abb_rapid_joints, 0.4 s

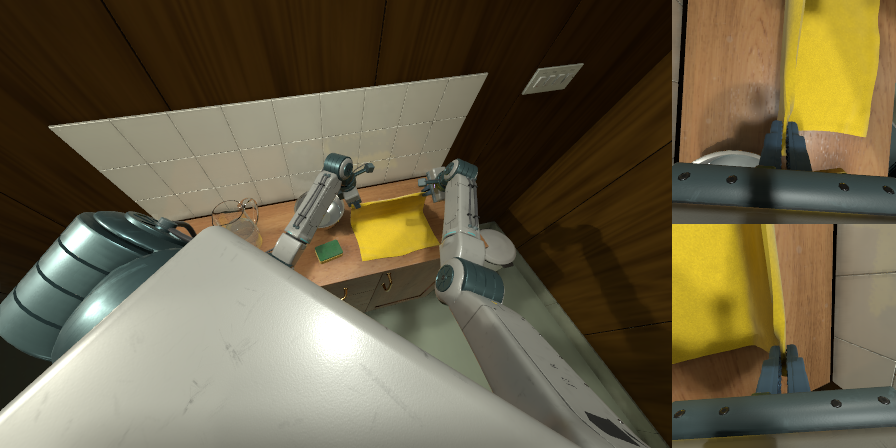R joints 48 -18 40 2 -66 -123, 794 48 943, 33 32 -89, 64 62 46, 6. L joints 18 9 95 23 -98 -41, 607 247 941, 24 -25 -94, -72 -70 0, 5. Torso joints 895. Camera 116 39 1594, 47 29 -83, 52 -85 0
T_ROB_R: MoveAbsJ [48.3,-18.5,40.0,2.3,-66.3,-123.3], vmax, fine, tool0;
T_ROB_R: g_MoveTo 5.7;
T_ROB_L: MoveAbsJ [17.9,8.5,95.3,23.4,-98.0,-40.9], vmax, fine, tool0;
T_ROB_L: g_MoveTo 4.7;
Set_torso [895.3];

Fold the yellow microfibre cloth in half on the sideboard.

T_ROB_R: MoveAbsJ [45.3,-17.6,45.6,-2.4,-76.3,-122.9], vmax, fine, tool0;
T_ROB_R: g_MoveTo 4.7;
T_ROB_L: MoveAbsJ [13.6,2.6,99.9,16.7,-99.1,-41.4], vmax, fine, tool0;
T_ROB_L: g_MoveTo 4.5;
